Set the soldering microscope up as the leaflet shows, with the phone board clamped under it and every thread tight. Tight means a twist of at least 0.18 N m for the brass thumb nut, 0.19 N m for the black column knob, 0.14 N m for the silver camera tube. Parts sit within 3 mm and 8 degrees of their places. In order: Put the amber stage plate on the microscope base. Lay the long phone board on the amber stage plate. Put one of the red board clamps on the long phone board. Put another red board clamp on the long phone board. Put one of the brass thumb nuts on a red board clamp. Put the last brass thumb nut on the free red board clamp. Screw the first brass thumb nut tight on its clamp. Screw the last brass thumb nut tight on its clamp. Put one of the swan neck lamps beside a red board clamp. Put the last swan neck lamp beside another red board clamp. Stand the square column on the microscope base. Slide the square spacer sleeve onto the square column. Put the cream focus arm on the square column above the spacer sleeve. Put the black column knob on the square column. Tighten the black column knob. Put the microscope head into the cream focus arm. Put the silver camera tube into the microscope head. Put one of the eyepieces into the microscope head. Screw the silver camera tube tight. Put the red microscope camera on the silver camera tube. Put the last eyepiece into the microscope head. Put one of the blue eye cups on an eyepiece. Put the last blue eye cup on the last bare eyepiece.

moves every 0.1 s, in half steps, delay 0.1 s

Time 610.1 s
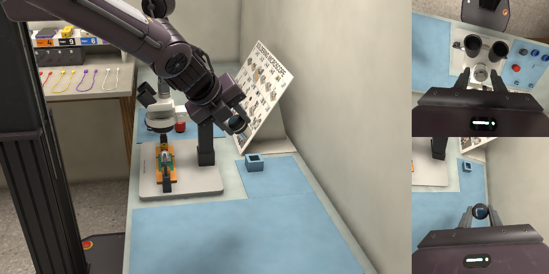C530 R521600430551575542579440510034e445507350 L473601487499600500458499591048e489486543

L497498502500440500500
L497498502500442500500
L498500501500442500500
L497500499499440498500
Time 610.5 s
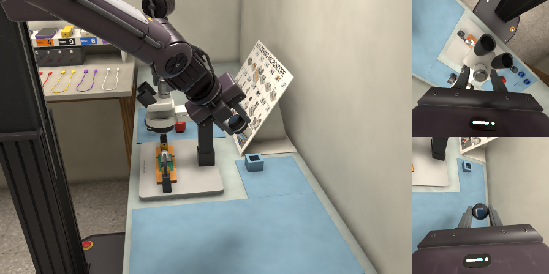C530 R520600430551575542579440510034e445507350 L473601487499600500422499562048e490490546

L497498502499440498500
L497498502500440500500
L497500502500440500500
L498500501500440500500
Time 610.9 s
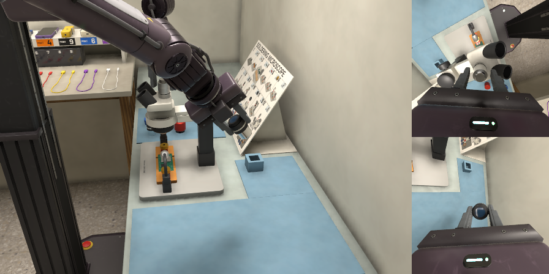C530 R520600430551575542579440510034e445507350 L473601487499600500403499526048e490494549

L498500501500442500500
L498500501500442500500
L498498504500440500500
L497498502500440500500
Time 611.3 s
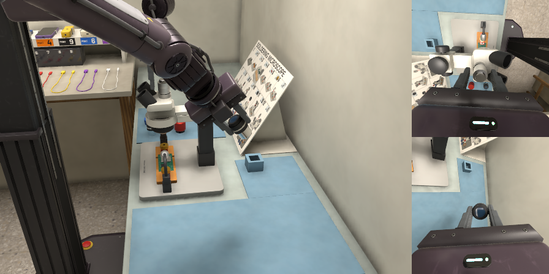C530 R521600430551575542579440510034e445507350 L473601487499600499403499474048e490498551

L497500502500440500500
L498500501500440500500
L498498501500440500500
L498498501500440500500
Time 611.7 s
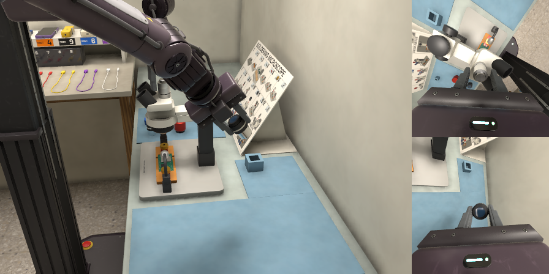C530 R520600430551575542579440510034e445507350 L473601487499600499422499438048e490502553

L498500501500442500500
L499500503500442500500
L499498503500440500500
L497498502500440500500
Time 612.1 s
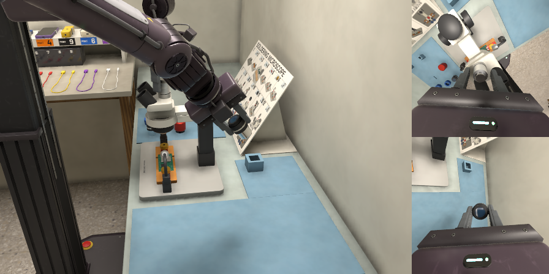C530 R520600430551575542579440510034e445507350 L474601487499600499458499409048e489505555

L496500501500440500500
L496500501500452500500
L498500501500476500500
L498498501
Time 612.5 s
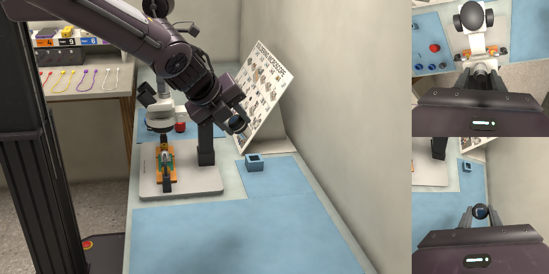C530 R520600430551575542579440510034e445507350 L473601487500600499495499400048e489508555

hold
hold
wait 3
L498500501499500498493
hold
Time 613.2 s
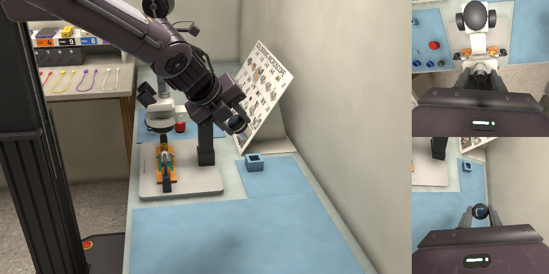C530 R521600430551575542579440510034e445507350 L473601487500600498496498400048e489508555

L497500502500500500500
L497498502500500500504
L497498502500500500493
hold
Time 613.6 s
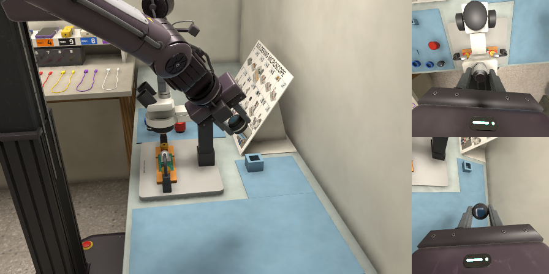C530 R520600430551575542579440510034e445507350 L473601487500600499496499400042e489508555

hold
L498500501500500500504
hold
L497500502500500500493
L497498502
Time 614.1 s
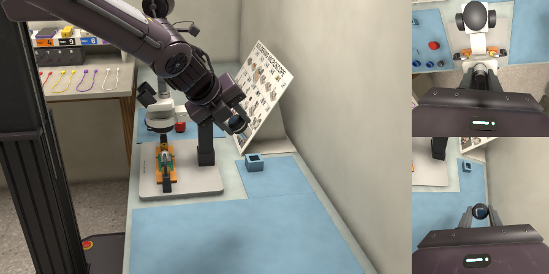C530 R521600430551575542579440510034e445507350 L473601487500600499496499400036e489508555

L497498502500500500493
hold
L498500501500500500493
hold
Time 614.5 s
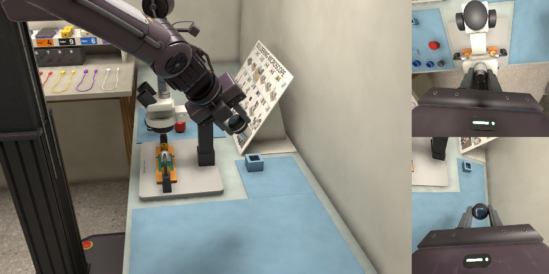C530 R520600430551575542579440510034e445507350 L473601487500600499496499400031e489508555

hold
L498498501499500498504
hold
hold
hold
hold
L498498501500500500500
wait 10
L498500501500516500500
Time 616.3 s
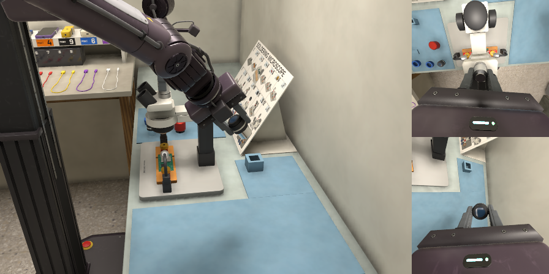C530 R520600430551575542579440510034e445507350 L473601487500600499496499400031e489508555

L497500502500546500500
L497500502499570498500
L498500501499578498500
L498498501500576500500
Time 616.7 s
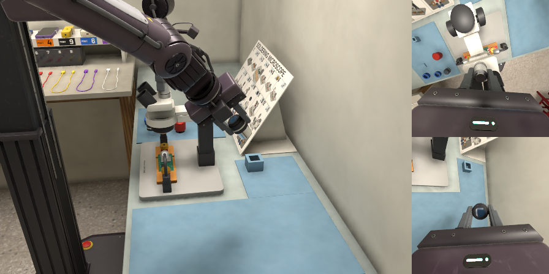C530 R520600430551575542579440510034e445507350 L473601487500600499458499409031e490505554

L498498501500576500500
L497500502497576499500
L497500502497578499500
L497498502498578501500
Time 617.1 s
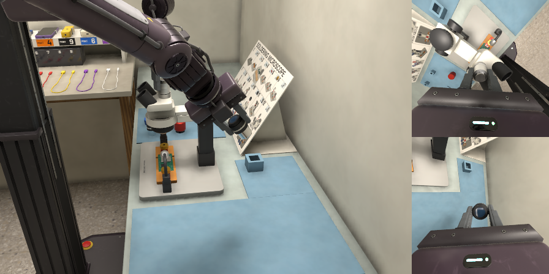C530 R520600430551575542579440510034e445507350 L473601487500600500411500455031e490502552

L498498501500576500500
L497500502500576500500
L497498502498578501500
L498498501498578501500
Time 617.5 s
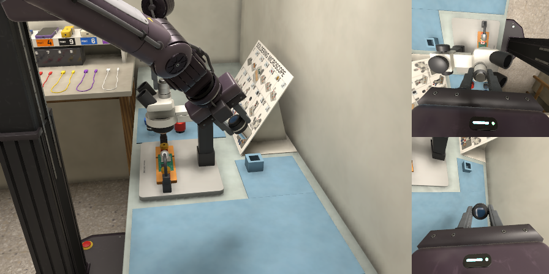C530 R521600430551575542579440510034e445507350 L473601487500600500401500513031e490498550

L497500502500578500500
L497500502500576500500
L498498501500576500500
L498498501500578500500
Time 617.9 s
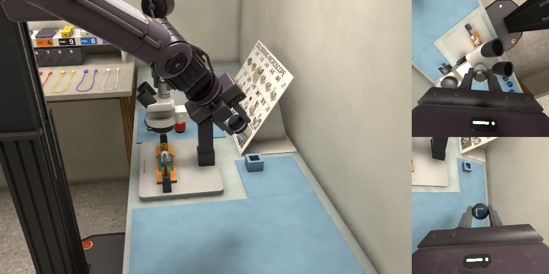C530 R520600430551575542579440510034e445507350 L473601487500600500420500560031e490493548

L498498501500578500500
L497498502500576500500
L497498502500576500500
L498498501500578500500
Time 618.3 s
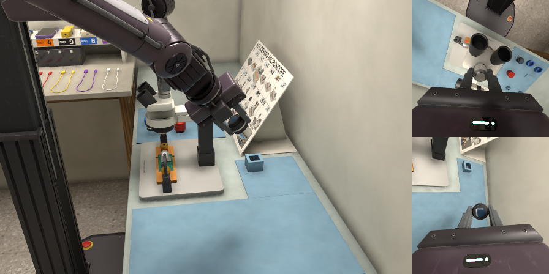C530 R521600430551575542579440510034e445507350 L473601487500600501468499595031e490489545

L498498501499562498500
L498498501497530499500
hold
hold
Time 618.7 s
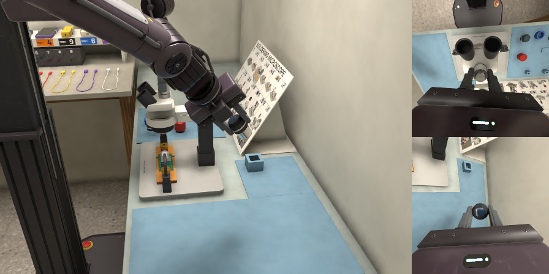C530 R520600430551575542579440510034e445507350 L473601487500600500504500600031e489487544

L498500501500500500517
hold
hold
hold
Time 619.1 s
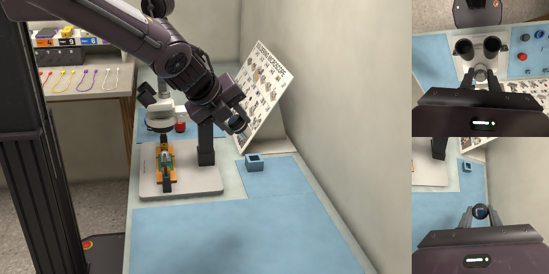C530 R520600430551575542579440510034e445507350 L473601487500600501504499600031e489487544

hold
hold
L497498502
hold
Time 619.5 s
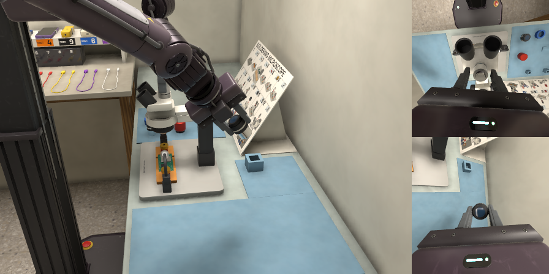C530 R520600430551575542579440510034e445507350 L473601487500600500504500600048e489487544

hold
hold
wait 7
L497500502500488500500
L497500502500464500500
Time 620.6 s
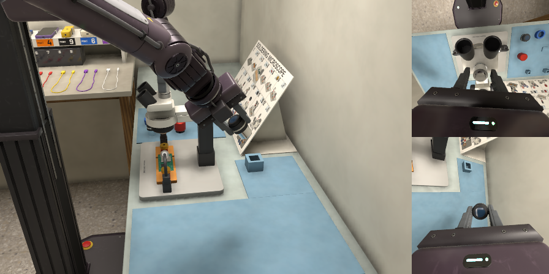C530 R520600430551575542579440510034e445507350 L473601487500600501500499600048e490487544

L497498502500446500500
L498498501500440500500
L498500501500440500500
L497500502499442498500
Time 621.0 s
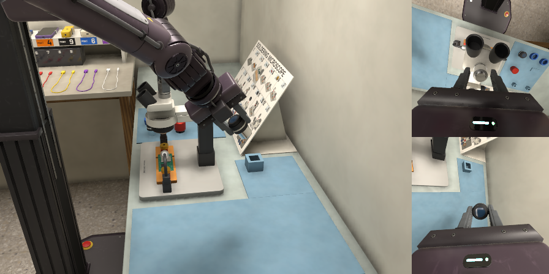C530 R521600430551575542579440510034e445507350 L473601487500600500452499588048e490491546

L498498501499440498500
L497498502500440500500
L498500501500442500500
L498500501500440500500
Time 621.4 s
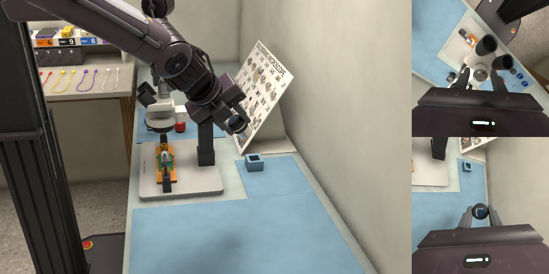C530 R520600430551575542579440510034e445507350 L473601487500600500418500557048e490495549

L498498501500440500500
L497498502500440500500
L497500502500440500500
L498500504500442500500
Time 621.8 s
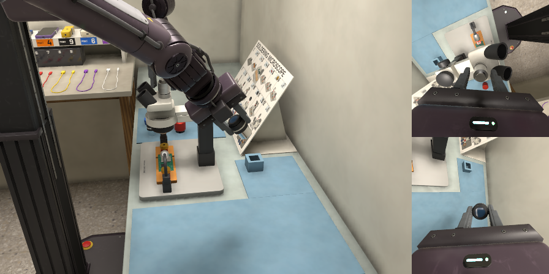C530 R520600430551575542579440510034e445507350 L473601487499600500402499520048e490499551

L498500501500440500500
L498498501500440500500
L497498502500442500500
L497500502500442500500
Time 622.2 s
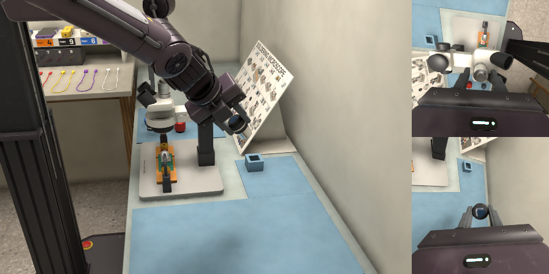C530 R521600430551575542579440510034e445507350 L473601487499600500405499469048e490502553

L496500501500440500500
L497498502499440498500
L498498501499440498500
L498500501500440500500
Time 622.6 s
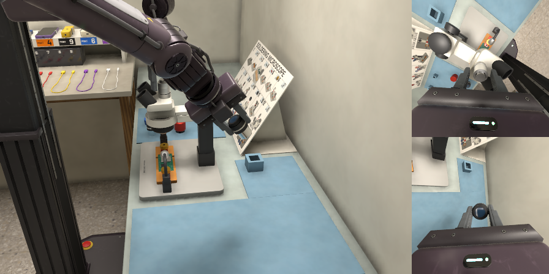C530 R520600430551575542579440510034e445507350 L473601487500600499429499429048e489506554

L497500502500440500500
L497500502500440500500
L498498501500442500500
L498498501500442500500
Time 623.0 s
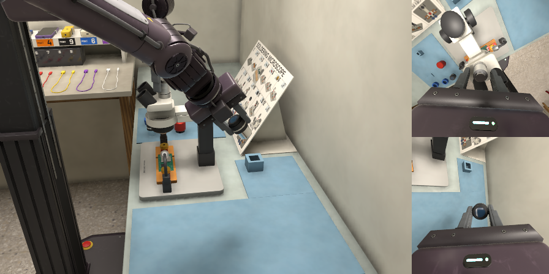C530 R520600430551575542579440510034e445507350 L473601487500600499468499405048e489509556

L497500502500440500500
L498500501500452500500
L498500501500476500500
hold
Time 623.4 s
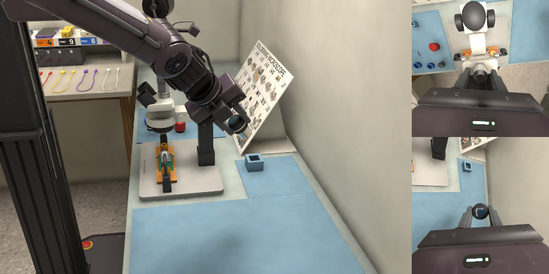C530 R520600430551575542579440510034e445507350 L473601487500600499496499400048e488511556

hold
L497498502
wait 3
L498500501500500500493
hold
hold
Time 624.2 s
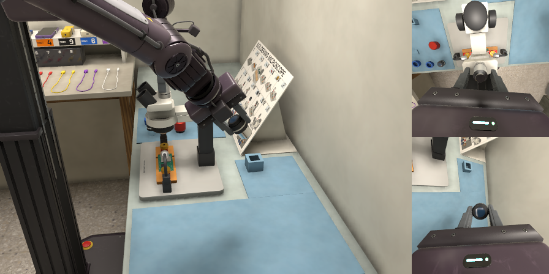C530 R521600430551575542579440510034e445507350 L473601487500600499496499400041e488511556

L497498502
L497498502500500500493
hold
L498500501500500500493
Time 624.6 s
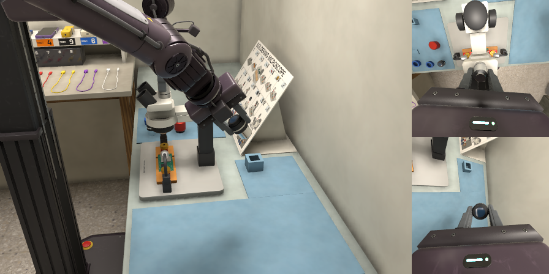C530 R520600430551575542579440510034e445507350 L473601487500600499496499400031e488511556

hold
L497500502499500498493
hold
L498500501500500500500
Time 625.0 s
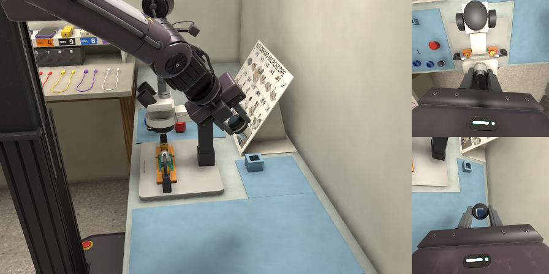C530 R520600430551575542579440510034e445507350 L473601487500600499496499400031e488511556

hold
hold
hold
L497498502
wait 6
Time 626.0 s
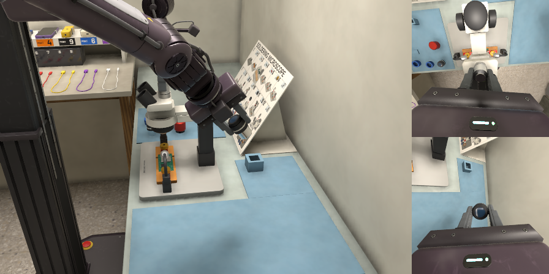C530 R521600430551575542579440510034e445507350 L473601487500600499496499400031e488511556

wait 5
L498498501500516500500
L498498501500546500500
L497500502500568500500
L497500502500576500500
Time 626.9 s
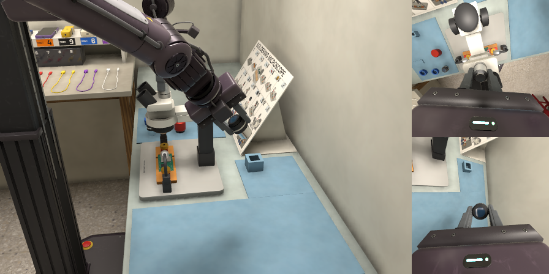C530 R520600430551575542579440510034e445507350 L473601487500600500459499409031e489510555

L498498501500578500500
L498498501497578499500
L498498501497576499500
L497500502498576501500
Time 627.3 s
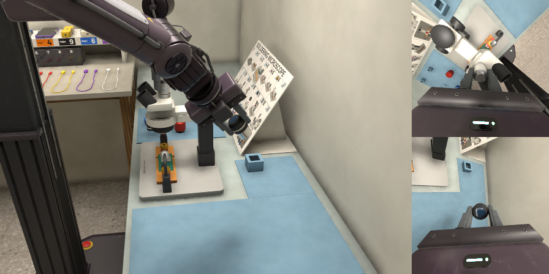C530 R520600430551575542579440510034e445507350 L473601487500600500415500448031e489506554

L497500502498578501500
L498498501498578501500
L498498501498576501500
L497500502498576501500
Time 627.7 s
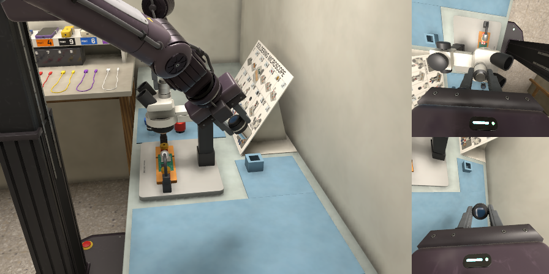C530 R520600430551575542579440510034e445507350 L473601487500600500400500498031e490503552

L497500502500578500500
L498498501500578500500
L498498501500578500500
L498498501500576500500
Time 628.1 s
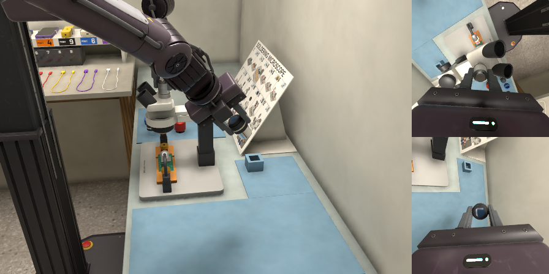C530 R521600430551575542579440510034e445507350 L473601487500600500416500555031e490499550

L498498501500576500500
L498498501500578500500
L498498501500578500500
L498498501498576501500
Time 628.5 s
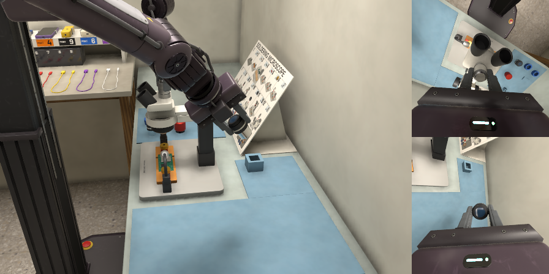C530 R520600430551575542579440510034e445507350 L473601487500600501468499595031e490494548

L498498501497576499500
L498500501499562498500
L498500501499532498500
hold
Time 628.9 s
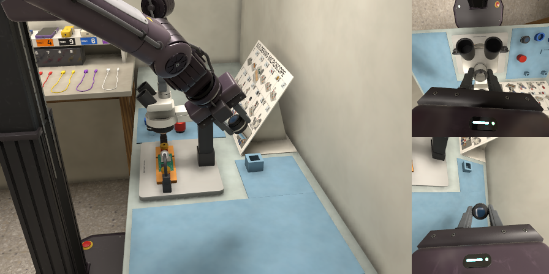C530 R520600430551575542579440510034e445507350 L473601487500600501504499600031e490491546

hold
L498500501500500500517
hold
hold
hold
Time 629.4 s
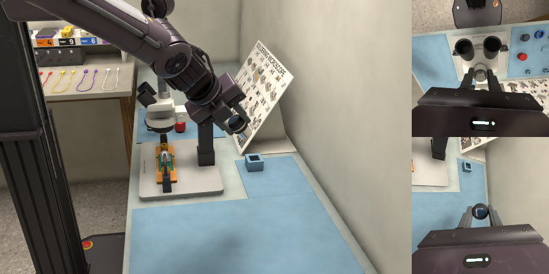C530 R520600430551575542579440510034e445507350 L473601487500600501504499600031e490491546

hold
hold
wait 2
L497498502
hold
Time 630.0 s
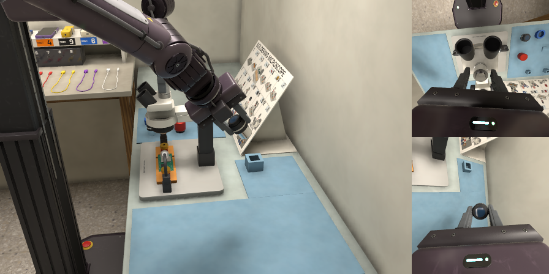C530 R521600430551575542579440510034e445507350 L473601487500600501504499600048e490491546

hold
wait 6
L497500502500488500500
L497500502500464500500
L498498501500446500500
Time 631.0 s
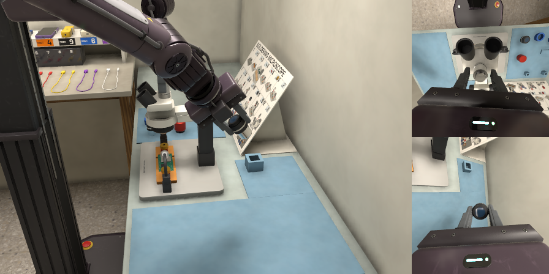C530 R520600430551575542579440510034e445507350 L473601487500600501491499600048e490492547

L499498503500440500500
L498500504500440500500
L497500502499440498500
L497498502499440498500
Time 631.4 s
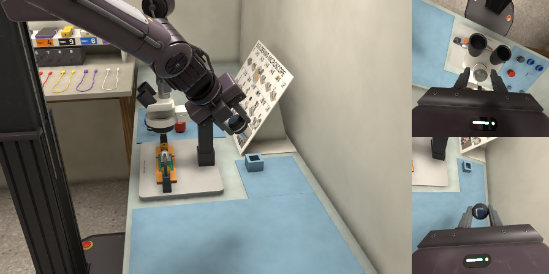C530 R521600430551575542579440510034e445507350 L473601488500600501447499585048e490496549

L497498499500442500500
L497500499500442500500
L498500501500440500500
L499498503500440500500
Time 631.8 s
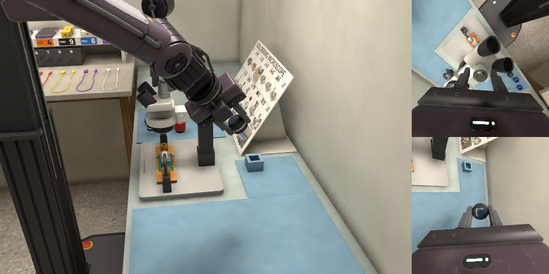C530 R520600430551575542579440510034e445507350 L473601487499600500415499553048e490500551

L497498502500440500500
L497500502500440500500
L498500501500440500500
L497500499500440500500
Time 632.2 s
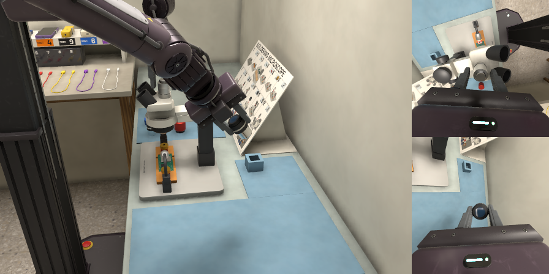C530 R520600430551575542579440510034e445507350 L473601487499600500400499508048e490503553

L497498502500442500500
L497498502499442498500
L497500502499440498500
L497500502500440500500
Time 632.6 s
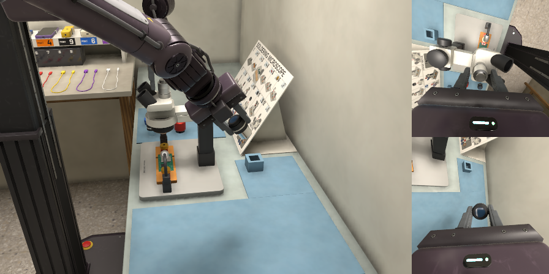C530 R520600430551575542579440510034e445507350 L473601487499600499409499458048e489507554

L498500501500440500500
L498498501500440500500
L497498502500440500500
L497500502500442500500
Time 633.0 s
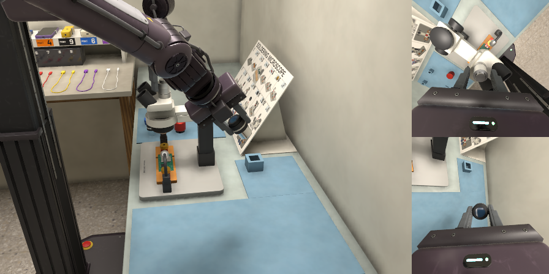C530 R521600430551575542579440510034e445507350 L473601487499600499438499422048e489510556

L498500501500442500500
L498498501500440500500
L498498501500440500500
L498500501500440500500
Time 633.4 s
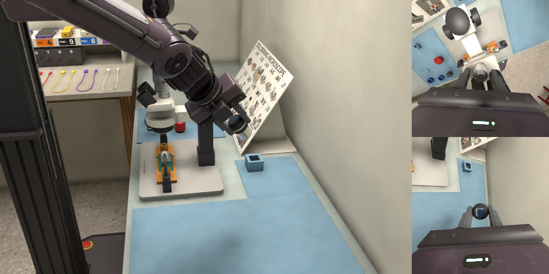C530 R520600430551575542579440510034e445507350 L473601487500600499480499402048e488513557

L497500502500452500500
L497500502500476500500
hold
hold
